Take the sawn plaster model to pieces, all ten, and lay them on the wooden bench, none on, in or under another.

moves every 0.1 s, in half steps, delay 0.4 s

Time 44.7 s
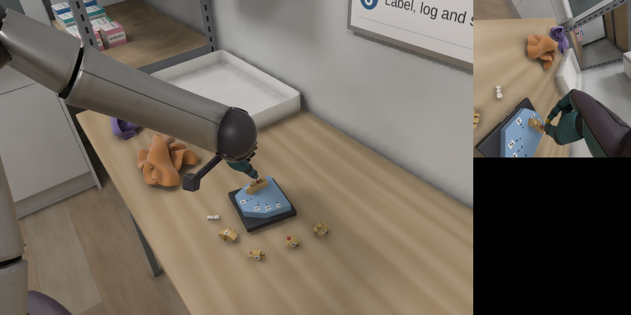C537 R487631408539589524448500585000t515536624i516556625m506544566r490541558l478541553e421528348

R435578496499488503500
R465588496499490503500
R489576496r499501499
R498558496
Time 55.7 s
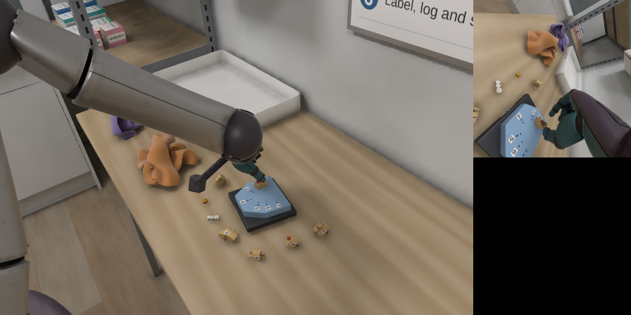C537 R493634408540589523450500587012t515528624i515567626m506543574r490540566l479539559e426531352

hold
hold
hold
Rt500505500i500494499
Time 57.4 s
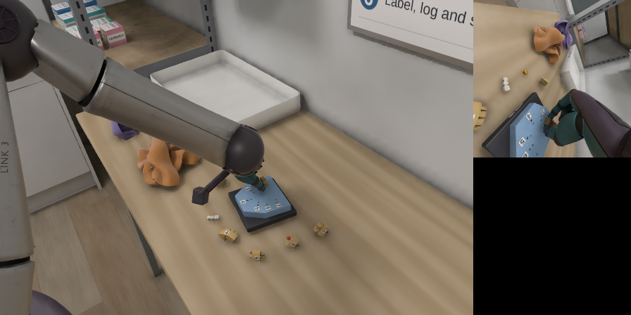C537 R494640408540589523450500587004t515533624i516559626m506544571r490540563l479539556e428533355

R497474606508502488500e476524529
R494500628511500484500
R491534612510500483500
R487572574510500483500
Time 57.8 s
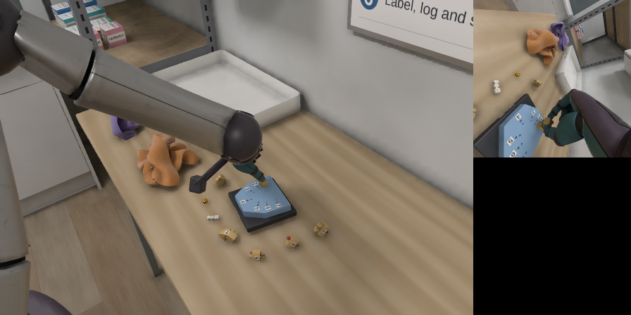C537 R494632411541588523451500587004t515532624i516559626m506544569r490541561l478540555e425530352

R479590531509500485500t501505498m500500499
R471584498t501507498i500494498r500501499l500500499
R463562481t501508498i500493498m500500498r500501498e479526522
R463540475t501505499i501495499e475514513
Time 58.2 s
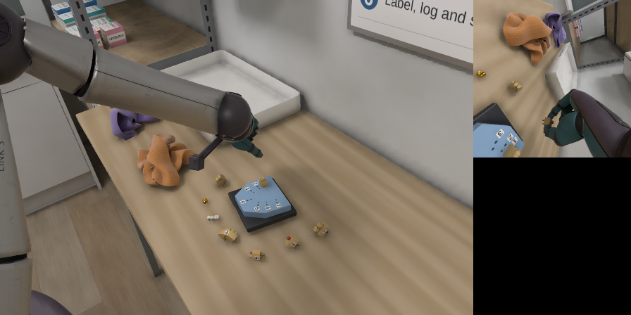C537 R493635430549583527451500587004t515532624i516559626m506544569r490541561l478540555e422537359

R469524479i501495499
Rm500500501r500500501
Rl501500501
hold
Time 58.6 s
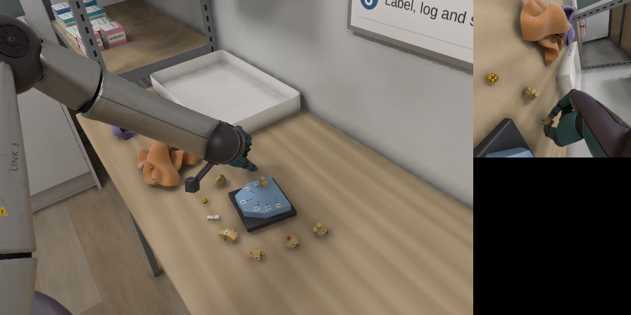C537 R488646429552580529451500587004t515533624i516559626m506544567r490542559l478540554e420542364

hold
hold
hold
Rt500502499i500497499
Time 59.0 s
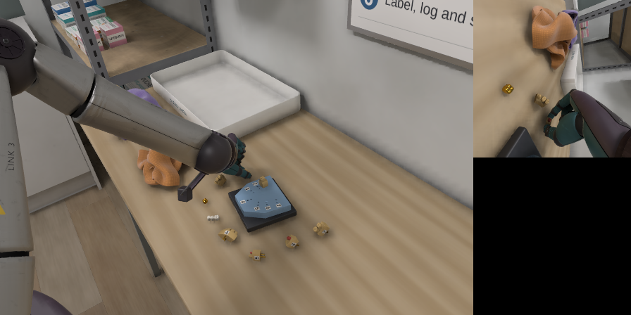C537 R486648428552580529451500587004t515533624i516559626m506544568r490542560l479540555e419542364

Rt500499500i500499500
Rt500498500i500502500
Rt500496500i500504500
Rt500494500i499509499m500500502r500499501l500500501
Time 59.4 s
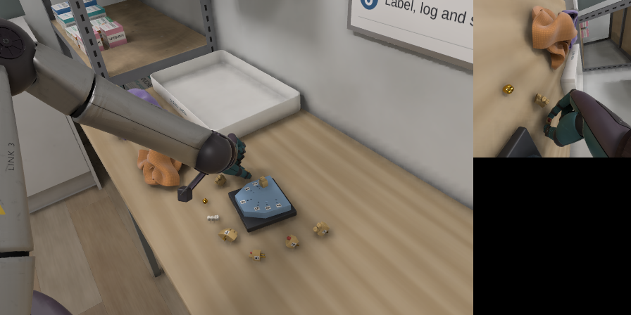C537 R486648428552580529451500587004t515533624i516559626m506544568r490542560l479540555e419542364

Rt500496500i499507499r500499503l500500502
R499498498t500499500i499503499m500500502r500498503
Rm500500502r500499503l500500502
R499488498i500499500m500500502l500500502
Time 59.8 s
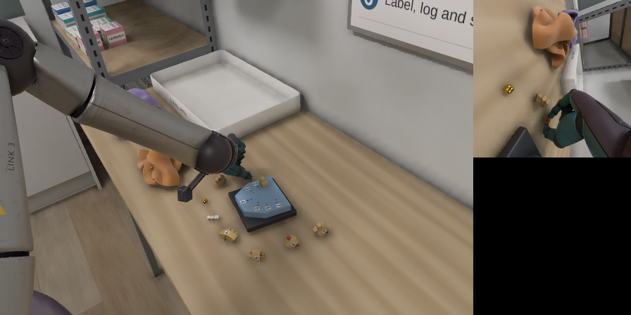C537 R486648428552580529451500587011t515528624i516563626m506544569r490541561l479540555e419542364

R499468498m500500502r500500502
R502440495499502503500m500500502
R505412491497502508500m500500502l500499501
R516404473494502511500e512442438
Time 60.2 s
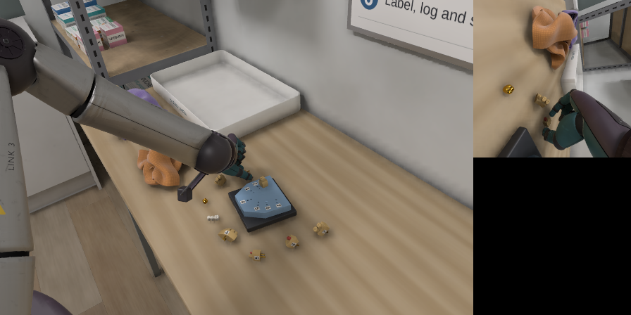C537 R485648428552580529451500587014t515527624i515567625m507544571r490540564l479540558e419542364

R535416445493500514500e521450444
R550444421491500515500
R557470407490500517500
R553492413491502515500
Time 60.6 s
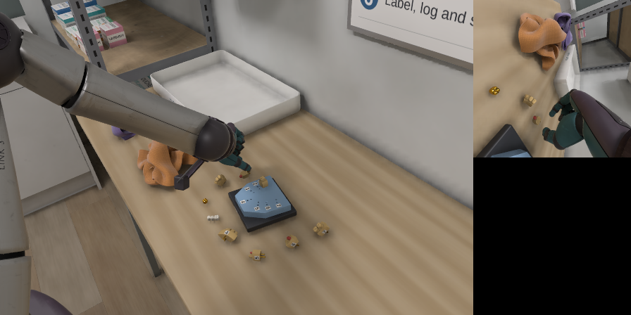C537 R486637427550582528451500587013t515527624i515566625m507543573r490540566l478539559e419535357

R539512434494502511500
R523518459
hold
hold
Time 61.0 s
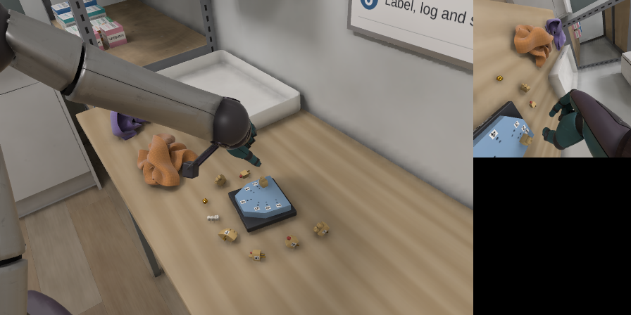C537 R494630414543587524451500587013t515527624i515566625m507544574r490540566l478539559e425530351

hold
R500500496
hold
hold
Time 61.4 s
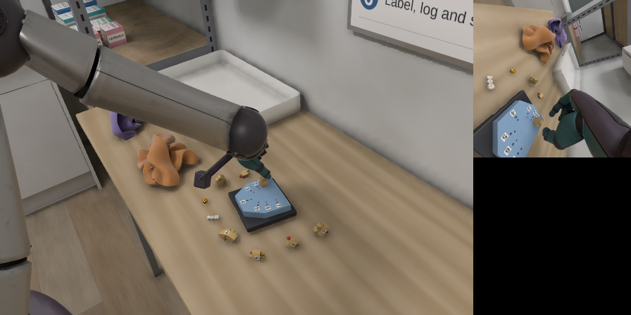C537 R496633410541589523452500588013t515527624i515566625m507544574r490540566l478539559e427531352

hold
R501514497
R501528497
R501538497
R499538498
R498528496
hold
